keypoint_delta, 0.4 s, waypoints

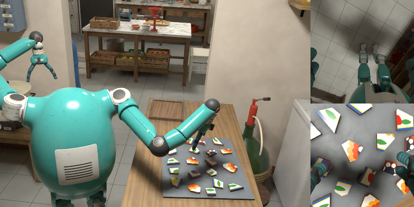R 253 836 1234, -13 96 26, 42 -18 89, 101, tips 0 -60 146, 12 58 146, -12 58 146. L -628 679 1578, 0 100 0, 95 0 32, 126, tips 0 75 145, 12 -74 147, -12 -74 147. Base. Camera 993, 2 46 89, 100 -4 0

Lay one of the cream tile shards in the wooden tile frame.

R479577455586492463440527430t500510500i500480493m500480493 L500500500 B500500500
